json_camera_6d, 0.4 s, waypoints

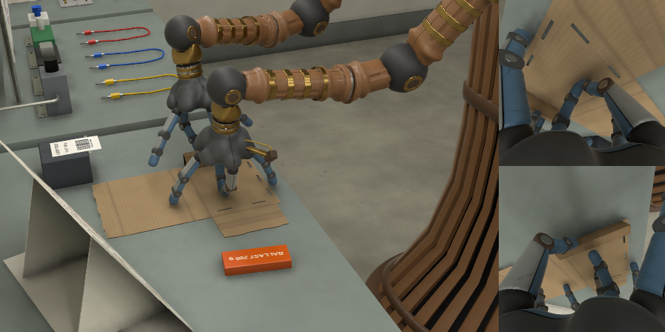R -109 -44 1769, 15 92 36, 65 18 -74, 26, tips 0 -24 178, 146 0 158, 10 22 177, -146 0 158. L -57 51 1651, -4 75 66, 32 64 -70, 0, tips 0 4 177, 115 0 177, 0 -9 179, -116 0 177. Base. Camera 847, -4 -88 -47
{"right": {"position": [-0.109, -0.044, 1.769], "rotation": [0.747, -0.345, 0.568, 0.646, 0.178, -0.742], "gripper": 0.026, "thumb": [0.000, -0.024, 0.178], "index": [0.146, 0.000, 0.158], "middle": [0.010, 0.022, 0.177], "ring": [-0.146, 0.000, 0.158]}, "left": {"position": [-0.057, 0.051, 1.651], "rotation": [0.948, -0.182, 0.260, 0.315, 0.639, -0.701], "gripper": 0.000, "thumb": [0.000, 0.004, 0.177], "index": [0.115, 0.000, 0.177], "middle": [0.000, -0.009, 0.179], "ring": [-0.116, 0.000, 0.177]}, "base": [0.000, 0.000, 0.000]}

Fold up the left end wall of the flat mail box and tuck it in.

{"right": {"position": [-0.108, -0.066, 1.752], "rotation": [0.824, -0.300, 0.481, 0.560, 0.300, -0.773], "gripper": 0.028, "thumb": [0.000, -0.024, 0.178], "index": [0.146, 0.000, 0.158], "middle": [0.000, 0.025, 0.179], "ring": [-0.146, 0.000, 0.157]}, "left": {"position": [-0.057, 0.022, 1.632], "rotation": [0.949, -0.181, 0.260, 0.314, 0.640, -0.701], "gripper": 0.000, "thumb": [0.000, -0.015, 0.164], "index": [0.116, 0.000, 0.177], "middle": [0.000, 0.024, 0.155], "ring": [-0.116, 0.000, 0.177]}, "base": [0.000, 0.000, 0.000]}
